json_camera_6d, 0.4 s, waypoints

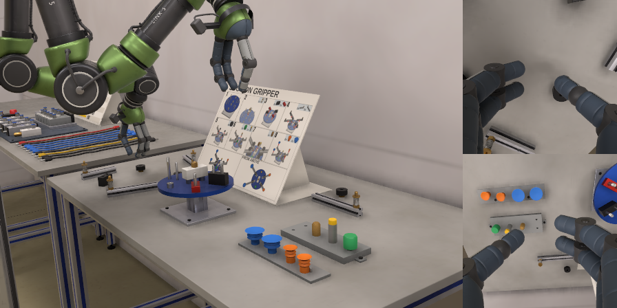R 8 -139 1121, 5 97 25, -57 -18 81, 30, tips 0 -24 146, 12 23 147, -12 23 147. L -293 -9 1737, 5 97 24, -79 -11 61, 29, tips 0 23 145, 12 -23 147, -12 -23 147. Base. Camera 490, -5 -97 -25
{"right": {"position": [0.008, -0.139, 1.121], "rotation": [-0.823, 0.181, -0.539, -0.566, -0.176, 0.805], "gripper": 0.030, "thumb": [0.000, -0.024, 0.146], "index": [0.012, 0.023, 0.147], "middle": [-0.012, 0.023, 0.147]}, "left": {"position": [-0.293, -0.009, 1.737], "rotation": [-0.617, 0.219, -0.756, -0.785, -0.108, 0.610], "gripper": 0.029, "thumb": [0.000, 0.023, 0.145], "index": [0.012, -0.023, 0.147], "middle": [-0.012, -0.023, 0.147]}, "base": [0.000, 0.000, 0.000]}

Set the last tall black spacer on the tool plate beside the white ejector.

{"right": {"position": [0.007, -0.140, 1.124], "rotation": [-0.823, 0.180, -0.539, -0.566, -0.174, 0.806], "gripper": 0.030, "thumb": [0.000, -0.024, 0.145], "index": [0.012, 0.023, 0.147], "middle": [-0.012, 0.023, 0.147]}, "left": {"position": [-0.294, -0.009, 1.739], "rotation": [-0.618, 0.217, -0.755, -0.784, -0.108, 0.611], "gripper": 0.029, "thumb": [0.000, 0.023, 0.145], "index": [0.012, -0.023, 0.147], "middle": [-0.012, -0.023, 0.147]}, "base": [-0.005, -0.020, 0.056]}
